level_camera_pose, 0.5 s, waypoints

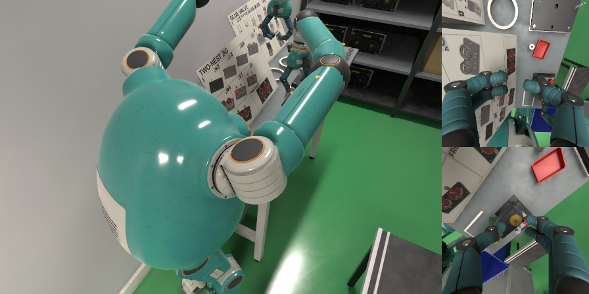R 245 610 922, -1 100 0, 95 1 31, 32, tips 0 -25 145, 12 24 147, -12 24 147. L 193 508 1097, -1 100 -1, 85 0 -52, 22, tips 0 20 129, 12 -19 130, -12 -19 130. Base. Camera 1619, -3 70 71, 100 4 0
R561652481499600500595501531032t500500500i500500500m500500500 L548627524499600499585500448022t500500500i500500500m500500500 B500500500

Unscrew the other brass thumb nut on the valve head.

R561659481499600501600501509032
